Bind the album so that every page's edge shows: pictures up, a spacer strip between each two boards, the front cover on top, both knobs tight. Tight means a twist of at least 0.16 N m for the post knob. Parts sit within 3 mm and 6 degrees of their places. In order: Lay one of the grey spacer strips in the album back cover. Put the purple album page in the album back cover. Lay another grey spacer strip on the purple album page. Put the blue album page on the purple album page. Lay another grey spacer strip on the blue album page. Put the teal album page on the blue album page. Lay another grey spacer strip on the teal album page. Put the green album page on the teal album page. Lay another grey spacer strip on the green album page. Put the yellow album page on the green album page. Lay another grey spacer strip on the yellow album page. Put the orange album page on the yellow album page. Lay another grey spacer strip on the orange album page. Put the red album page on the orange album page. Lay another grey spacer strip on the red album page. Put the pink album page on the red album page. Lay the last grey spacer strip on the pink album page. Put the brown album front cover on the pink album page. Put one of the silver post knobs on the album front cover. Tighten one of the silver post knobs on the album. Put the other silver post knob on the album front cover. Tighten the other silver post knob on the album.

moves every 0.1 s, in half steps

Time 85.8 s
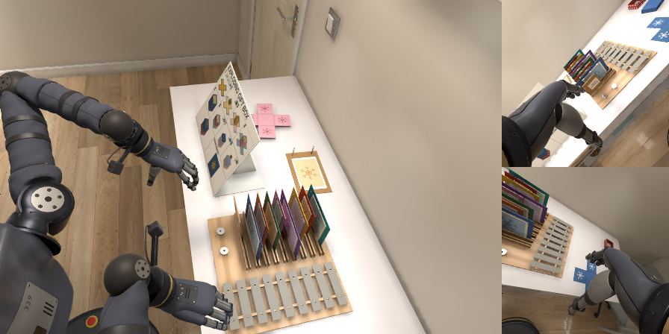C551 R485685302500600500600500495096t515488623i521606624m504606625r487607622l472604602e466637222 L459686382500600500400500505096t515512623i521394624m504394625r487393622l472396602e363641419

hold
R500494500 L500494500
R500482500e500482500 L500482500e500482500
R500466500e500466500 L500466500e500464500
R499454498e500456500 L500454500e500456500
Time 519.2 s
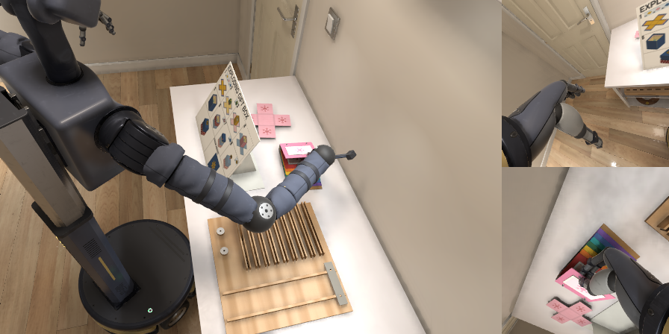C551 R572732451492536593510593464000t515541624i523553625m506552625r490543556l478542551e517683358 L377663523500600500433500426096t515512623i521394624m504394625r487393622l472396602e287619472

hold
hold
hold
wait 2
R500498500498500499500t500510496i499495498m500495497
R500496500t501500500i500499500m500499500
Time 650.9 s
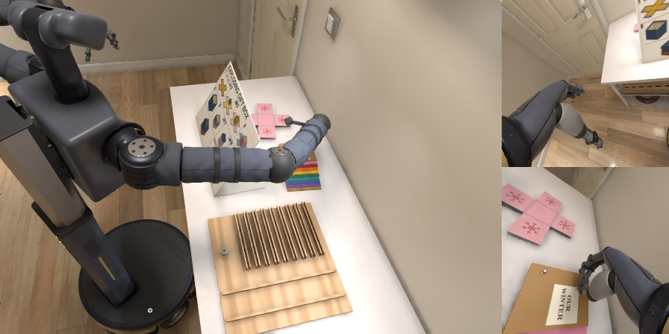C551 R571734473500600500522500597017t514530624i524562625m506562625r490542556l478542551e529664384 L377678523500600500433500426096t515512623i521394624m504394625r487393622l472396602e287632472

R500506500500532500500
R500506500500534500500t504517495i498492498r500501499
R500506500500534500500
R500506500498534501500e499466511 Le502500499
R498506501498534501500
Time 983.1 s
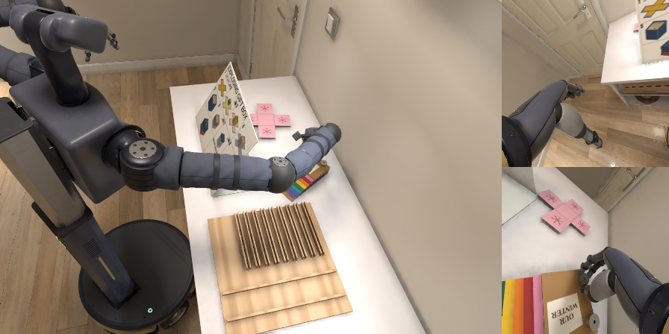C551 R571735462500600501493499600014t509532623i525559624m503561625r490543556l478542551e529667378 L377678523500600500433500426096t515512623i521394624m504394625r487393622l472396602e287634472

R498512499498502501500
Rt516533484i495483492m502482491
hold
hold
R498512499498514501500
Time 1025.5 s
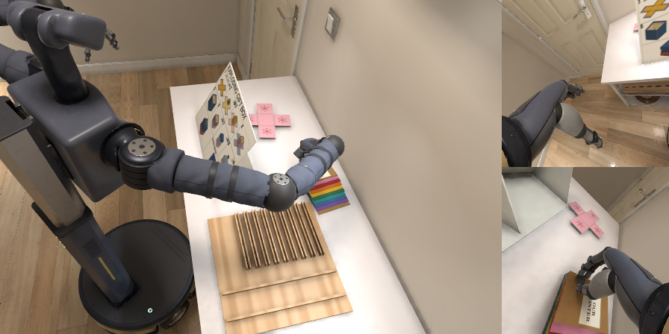C551 R566732445500600502476499597016t514528626i524557625m506560625r490540566l479539559e528664362 L377678523500600500433500426096t515512623i521394624m504394625r487393622l472396602e287632472

R499524498496524501500t501507499i502510503
R499528498496530501500t501505499i502511503m500502502
R501530498496532501500
R501530498496532501500i502513503
R503530497496530501500i502514503
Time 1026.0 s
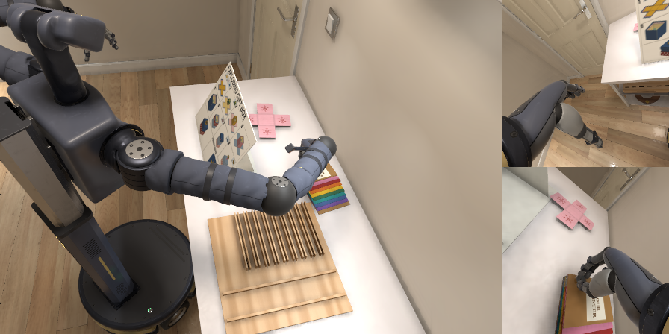C551 R565732445500600502501498600008t515534625i523555625m507559625r490540566l479539559e527661358 L376678523500600500433500426096t515512623i521394624m504394625r487393622l472396602e287633472

R503530495496518501500i502515503
R505530494496508501500i502515503
Rt501501499i499496499
Rt501502499i498490498
R505528490 L508500500
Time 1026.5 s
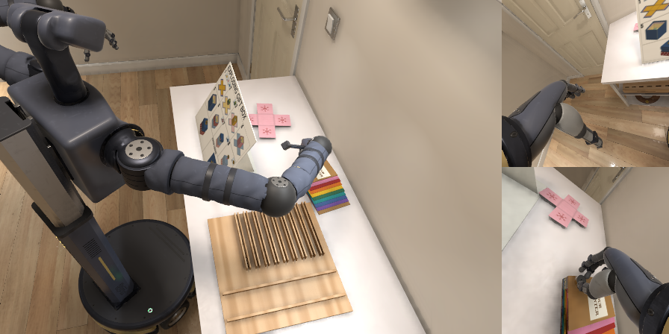C551 R565732446501600502509498600013t514533624i524564627m507558624r490540566l479539559e527660357 L376678523500600500433500426096t515512623i521394624m504394625r487393622l472396602e287633472

R505528490496510501500
R505528490497520503500t501504499i500497499m500501501
R505528490497524503500t501508498i500495499m499498500r500500498l500500498
R503528491497524503500t502511497i499494498m499496499r500500497l501500497
R503528491496524501500t502512497m499495499
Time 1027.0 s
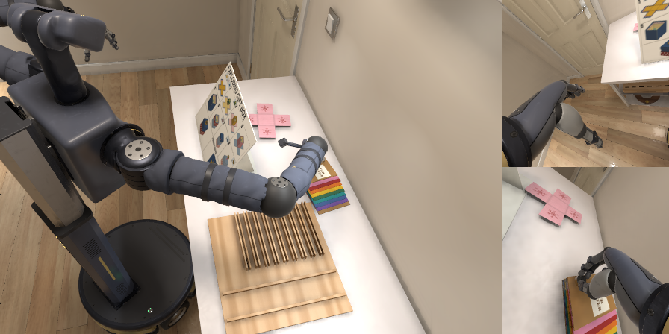C551 R565732446501600502524498597006t514536624i523556625m506558624r490540565l479539558e526659355 L376678523500600500433500426096t515512623i521394624m504394625r487393622l472396602e287633472

R504526493496524501500t502509497r500500497l501501497e501488502
R504526493t503508498m500497500r500500497
R503526497t503505498i499498499m500501500l500500498 L505500503
Rt503504499m500502501r500500497l500500498
R505526494t503502500i500499500m500503501l500500498
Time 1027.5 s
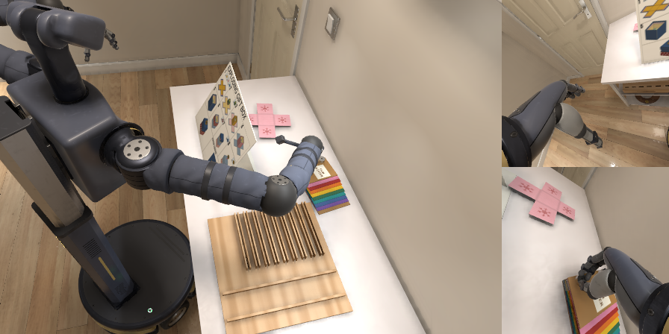C551 R565732445501600501534499594004t512537623i523557624m506554623r490540560l479540554e526657355 L376678523500600500433500426096t515512623i521394624m504394625r487393622l472396602e287632472

R505524494t503504499m500502501r500501498
R505520494t503505499i499498500r500501498l500501499
R504514493l500501499
R504506493t503504499i499499500r500501499
R505498494498502501500t503503500
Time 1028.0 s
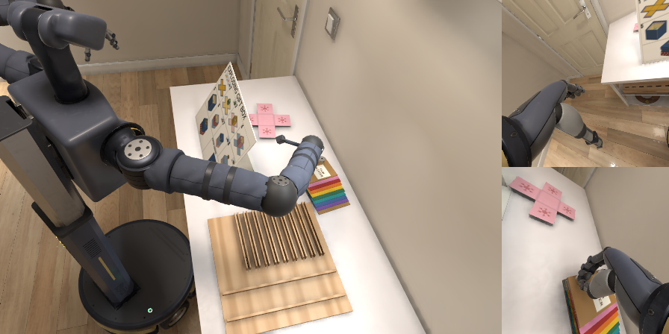C551 R565732445501600501534499594004t513538623i524557625m506556623r490541558l479541552e526656354 L377678523500600500433500426096t515512623i521394624m504394625r487393622l472396602e287632472

R503492497t502501500m500501501
R502488499i500499500m500501501r499500501l500500501
R500490500500500500500t501498500m501502501l500500502
Rt500496501i501502500m501502501r500499504l500499504
hold
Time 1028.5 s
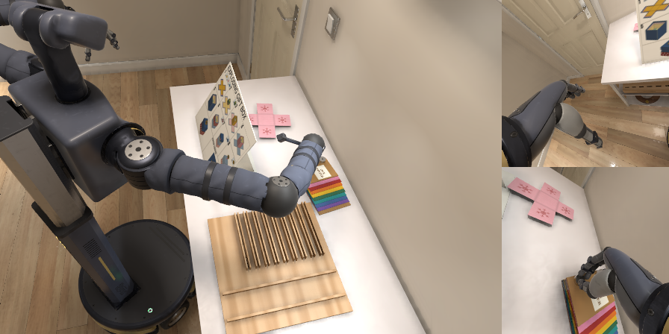C551 R565730445500600500535500594006t515537623i523557625m506558625r490541559l478541554e526656354 L377678523500600500433500426096t515512623i521394624m504394625r487393622l472396602e287632472

R500500500i500502500
R500500500500498500500t500495500i500505500m500505500r500500502l500500502
R498498499500486500500t500487500i500513500m500513500r500500502
R498498499500474500500t500484500i500516500m500516500r500500502l500500502
R498498501500468500500r500500502
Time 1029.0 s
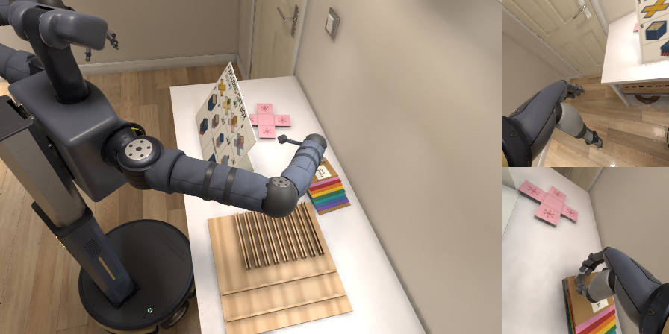C551 R565730445500600500526500597030t515524624i524570625m507570625r490541563l478540558e526657354 L377678523500600500433500426096t515512623i521394624m504394625r487393622l472396602e287632472

R496500501500466500500r500500503l501499502
R496502501500466500500
R496502501500466500500
R498504501500466500500
R500506500500466500500
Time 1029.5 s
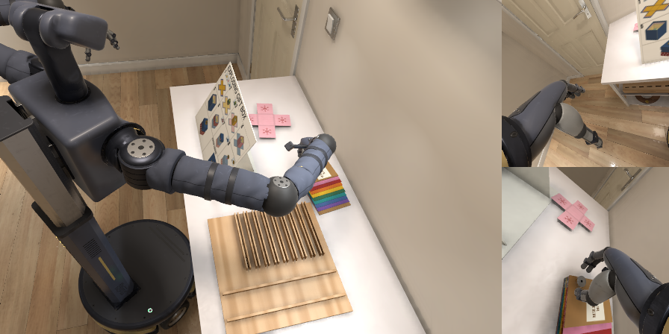C551 R564730445500600500494500600042t515518624i524575625m507575625r490541566l479539560e527660357 L377678523500600500433500426096t515512623i521394624m504394625r487393622l472396602e287632472

R500510500500466500500e506508527
R502512499500466500500
R502512499500466500500
R500512500500470500500
R500510500500482500500
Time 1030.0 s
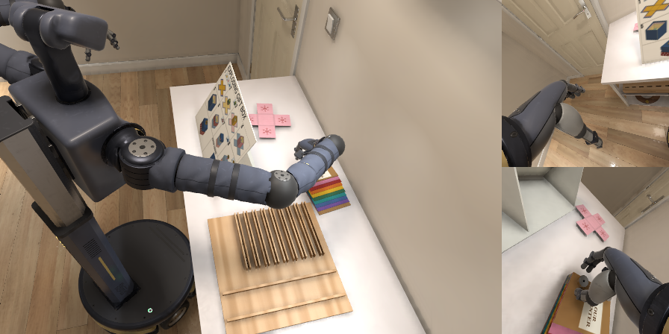C551 R564733445500600500464500593042t515518624i524575625m507575625r490541566l479539560e528664365 L377678523500600500433500426096t515512623i521394624m504394625r487393622l472396602e287632472

R500508500
hold
hold
hold
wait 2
R502500499
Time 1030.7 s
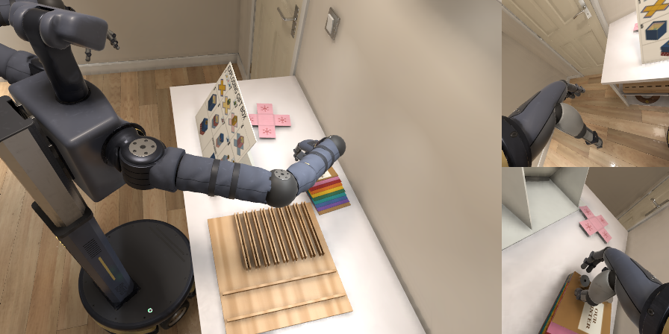C551 R564734445500600500462500593042t515518624i524575625m507575625r490541566l479539560e528664366 L377678523500600500433500426096t515512623i521394624m504394625r487393622l472396602e287632472

R504502499
hold
hold
hold
Rt502514500m497492501
Rt501515501m497488498
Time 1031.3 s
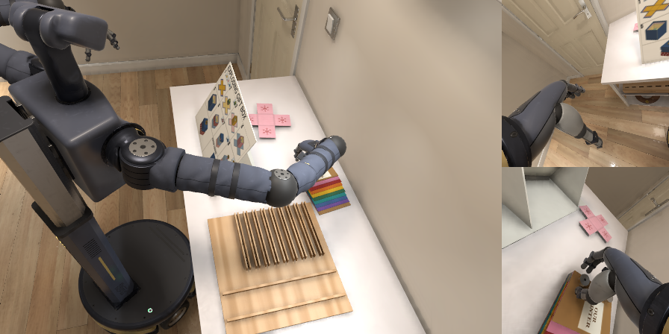C551 R565735445500600500462500593034t516525624i524575625m505571626r490541566l479539560e528665366 L377678523500600500433500426096t515512623i521394624m504394625r487393622l472396602e287632472

Rt501515501m498488498
Rt501512500m500487496
Rt502520496m500488496
Rt502525493m501488495
Rt502529490m501488495
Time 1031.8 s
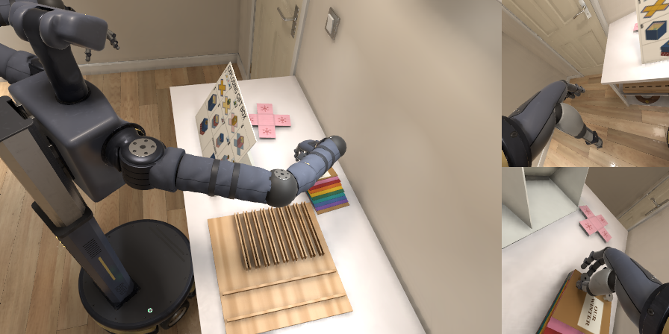C551 R565734445500600500462500593021t517535626i524575625m503566625r490541566l479539560e528665366 L377678523500600500433500426096t515512623i521394624m504394625r487393622l472396602e287632472

Rt500529489
R500500500t498527490
Rt497525490
Rt495522491
hold
Rt492502498m501492500
Rt491503497m501489499
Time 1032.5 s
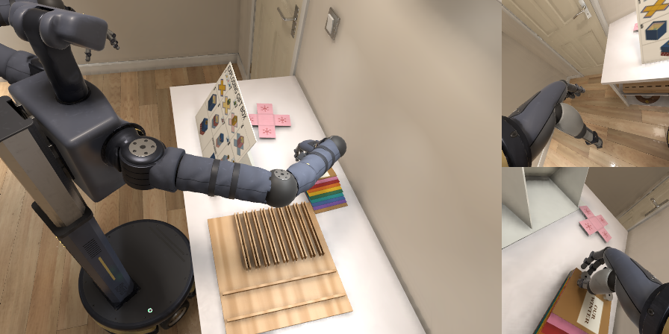C551 R565734445500600501462500592020t516538625i524575625m503569626r490541566l479539560e528665366 L377678523500600500433500426096t515512623i521394624m504394625r487393622l472396602e287632472

Rt490501497
Rt490503496m501491498
Rt491510495
Rt494520493m501492499
Rt498527491
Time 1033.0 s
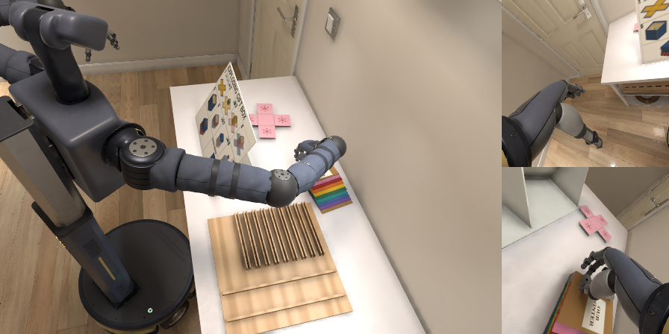C551 R565735445500600500462500593024t510532624i524575625m503566628r490541566l479539560e528665366 L377678523500600500433500426096t515512623i521394624m504394625r487393622l472396602e287632472

hold
R501500502498498501500
hold
Rt499519492m501486497
R498500501m501487498
hold
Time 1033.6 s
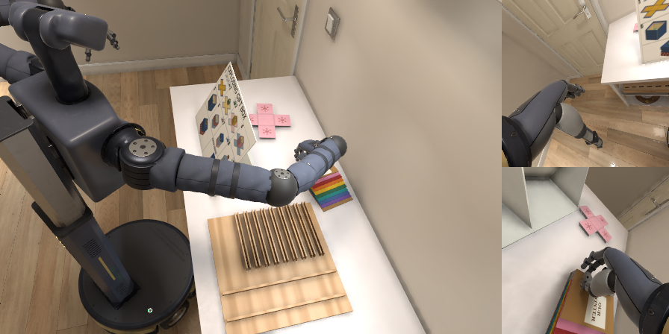C551 R565734445500600500462500592020t509539623i524575625m503572630r490541566l479539560e528665366 L377678523500600500433500426096t515512623i521394624m504394625r487393622l472396602e287632472

Rm501487498
hold
Rt499513495m501490498
Rt499504499m500496499
Rt500499500i500501500m500500499
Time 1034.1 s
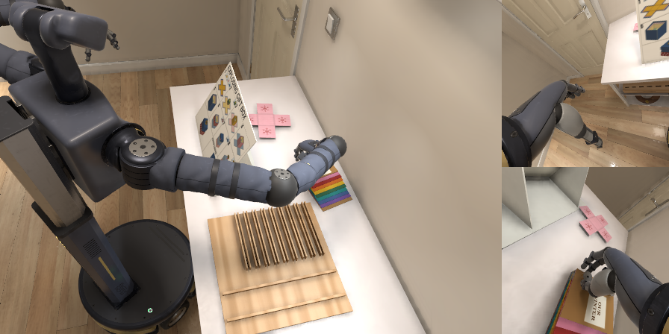C551 R565734445500600500462500592020t509539623i524575625m503574631r490541566l479539560e528665366 L377678523500600500433500426096t515512623i521394624m504394625r487393622l472396602e287632472

Rt500497500i500503500m500502499
R500500500500500500500t500497500i500504500m500503499
R503494503t500496500i500505500m499504499
R504490505t502483501i500511501m501508497
R504486507t504484500i500507500m502503496
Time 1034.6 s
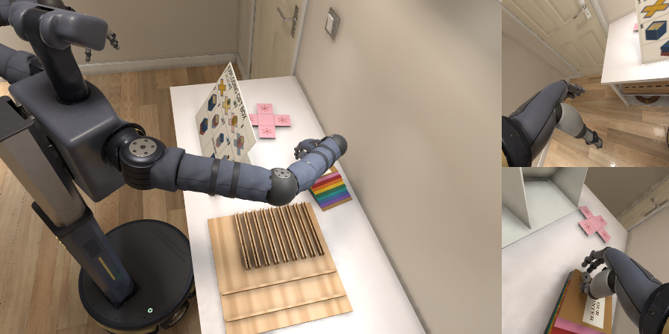C551 R565733445500600500462500592034t510532624i524583625m503579629r490541566l479539560e528664367 L377678523500600500433500426096t515512623i521394624m504394625r487393622l472396602e287632472

R505484509t504487501i500502500m503499497
R504484507t503494500i500496500m502496498
R504488505i500495500m502496499
R503492503t501499500i500494500
Ri500494500
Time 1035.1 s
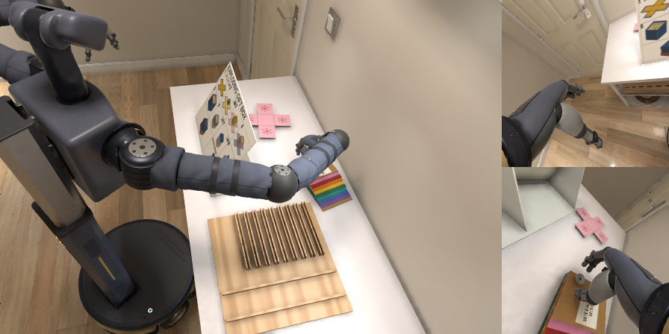C551 R566730447500600500462500592045t514518624i524581625m506576626r490541566l479539560e529663369 L377678523500600500433500426096t515512623i521394624m504394625r487393622l472396602e287632472

R500500500i500494500
hold
hold
hold
Rt501508500i500492500m500491500
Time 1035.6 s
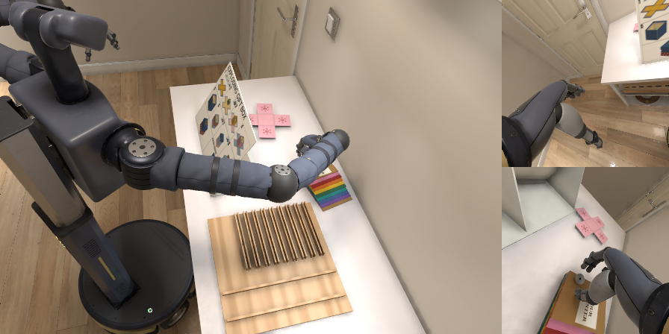C551 R566730447500600500462500592042t514518624i524575625m507576626r490541566l479539560e529663369 L377678523500600500433500426096t515512623i521394624m504394625r487393622l472396602e287632472

Rt501512500i500488500m500487500
R501500498t500512500i500488500m500487500
Rt500511500i500489500m500492500
Rt500504500i500494500m500494500
Rt500504500i500496500
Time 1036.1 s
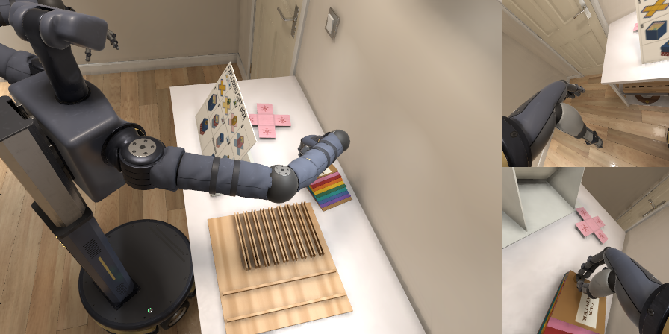C551 R567730447500600500462500592011t515533625i524559626m507560626r490541566l479539560e529663368 L377678523500600500433500426096t515512623i521394624m504394625r487393622l472396602e287632472

Rt500503499i500497499m500497499r500500499
Rt501510497i499494498m499495497r500500498l500500498
Rt500502500i500499500m500499500r500499500l499500500
R499500502i500502501r500500501l500500501
Rr500500501l500500501
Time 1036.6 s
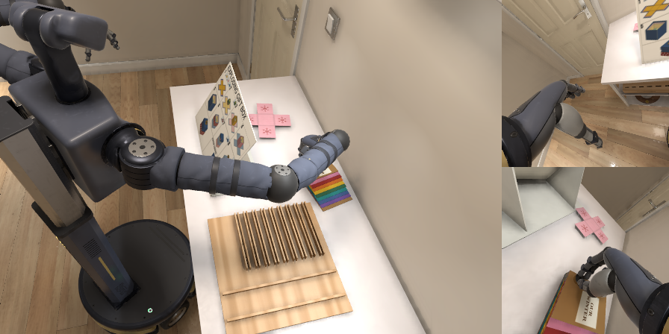C551 R566730447500600500462500592005t515537624i524557625m507557625r490540566l479539560e529664369 L377678523500600500433500426096t515512623i521394624m504394625r487393622l472396602e287632472

R498502501i500501500m500501500
R499504498
R499506498
R502506499
R500508500
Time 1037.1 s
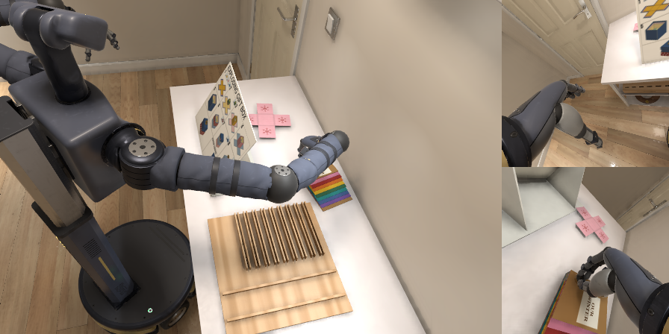C551 R567731447500600500462500592006t515536624i524557625m506558625r490540566l479539560e529664369 L377678523500600500433500426096t515512623i521394624m504394625r487393622l472396602e287632472

R500512500
R500514500
R501520498
R501528498i501502501
R501532498i501503501
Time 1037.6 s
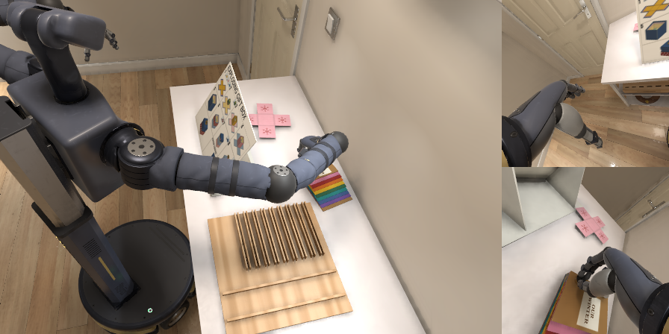C551 R566732447500600502462499592004t515536625i523554624m506556624r490540566l479539560e529665369 L376678523500600500433500426096t515512623i521394624m504394625r487393622l472396602e287632472

R503538495i501504502
R503540495i501505503m500503502e500506506
Ri501506503
Ri501508502m500504502
Ri501509502
R504540493i502510503
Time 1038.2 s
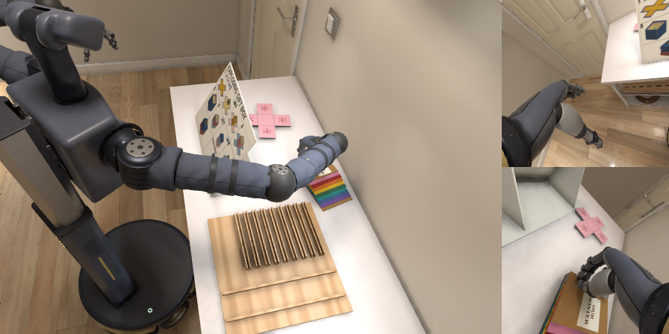C551 R566732448500600502462498592005t515535625i523554624m506556624r490540566l479539560e529665370 L376678522500600500433500426096t515512623i521394624m504394625r487393622l472396602e287633472

Rt500501499i502510503
Ri502510504m500504503
Ri502511504
Ri502512504
R504542493494508502500i502513504m501505503
R503544495494524502500i503514504
R503544495494536500500t501500501i503515504m501506503
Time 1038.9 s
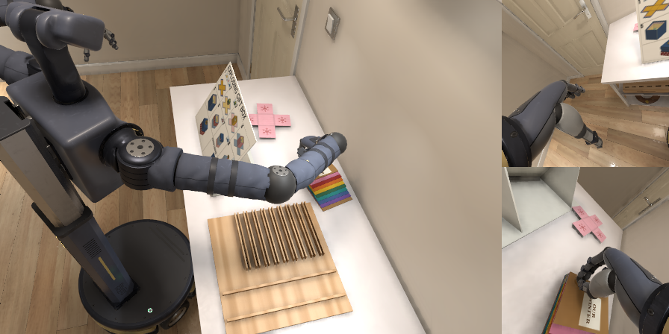C551 R566732448500600502469498595004t514536624i523553624m506556625r490540566l479539560e529664367 L376678523500600500433500426096t515512623i521394624m504394625r487393622l472396602e287633472

R502546493494540500500i503517504
R504548493496540501500i503518504
R505548494495540504500i503519504
R505546494495540504500t502500500i503520504e498488486
R506546492495542504500t503500500i503520504m500504504
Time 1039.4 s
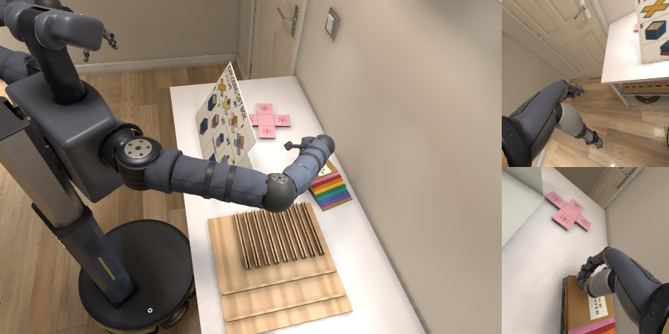C551 R566732448501600503505497600006t513536624i523555624m507559624r490540566l479539560e528660360 L376678522500600500433500426096t515512623i521394624m504394625r487393622l472396602e287633472

R506546492495542504500i503520504m499503504
R505546490495542504500t504500500i502511502
R505546488495540504500i499490498
R504546484493542504500t506503500i498488498m500503503 L513500500
R504546484493542506500t505508498i498488497m500500501r500500499l500500499e500504500
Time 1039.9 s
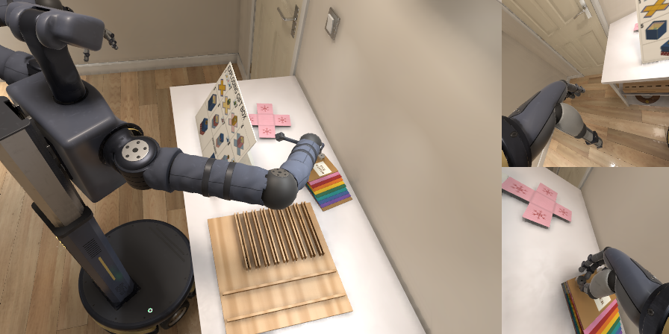C551 R566732449502600502540497591012t510534624i525564626m507557624r490540566l479539560e527654358 L376678523500600500433500426096t515512623i521394624m504394625r487393622l472396602e287633472

R504546484495542506500t506512497i498492497m499497499r500500497l500500497
R504546484495544506500t506515496i499493498m499495499l501500497e502520499
R504546486495544506500t508517495i499495498m499493498r500500497
R503544491497534505500t508518494i499495498m500493498r500500497l501501497
Rt508515495i498495498m500497499r500500497
